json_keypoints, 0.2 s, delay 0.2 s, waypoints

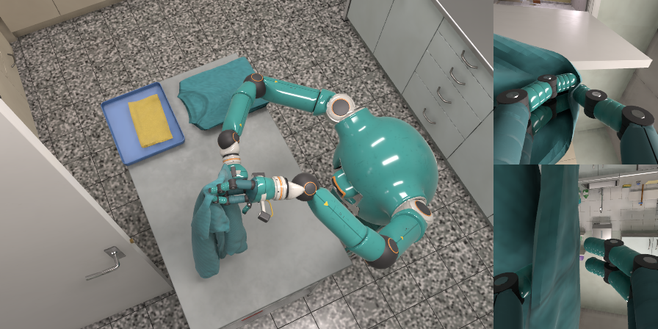R 565 -21 377, 28 95 -17, -96 28 0, 15, tips 0 -16 144, 12 16 146, -12 17 145. L 645 28 755, 93 -28 24, -23 7 97, 0, tips 0 4 142, 12 -7 145, -12 -8 145. Base. Camera 731 415 1794, -16 -37 -92, -90 43 -1
{"right": {"points": [532.3, -134.5, 397.4, 582.3, -25.8, 377.2, 548.4, -16.0, 377.2], "thumb": [0.0, -15.8, 143.6], "index": [11.5, 16.1, 145.5], "middle": [-11.5, 17.0, 145.4]}, "left": {"points": [533.8, 61.9, 725.8, 642.8, 28.5, 764.6, 647.4, 27.1, 745.2], "thumb": [0.0, 4.5, 142.3], "index": [11.5, -7.3, 145.0], "middle": [-11.5, -8.1, 145.4]}, "base": [0.0, 0.0, 0.000]}

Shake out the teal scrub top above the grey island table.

{"right": {"points": [533.0, -136.4, 398.4, 583.9, -28.0, 378.2, 548.0, -17.6, 378.2], "thumb": [0.0, -16.8, 144.6], "index": [11.5, 16.1, 146.5], "middle": [-11.5, 17.0, 146.4]}, "left": {"points": [534.4, 61.8, 725.7, 643.3, 28.4, 764.6, 648.0, 27.0, 745.2], "thumb": [0.0, -10.2, 133.9], "index": [11.5, 5.4, 138.5], "middle": [-11.5, 6.7, 139.0]}, "base": [0.0, 0.2, 0.000]}
